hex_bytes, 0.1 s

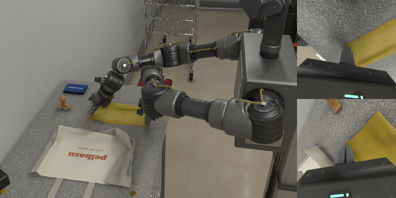R -279 1022 1406, -56 83 2, 55 35 76, 3. L -15 1035 1337, -15 97 17, -64 -23 73, 0. Camera 1969, -1 56 83, 100 1 0

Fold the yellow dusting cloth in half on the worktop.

800800800800800800F2A80282178A8007FD814BA2
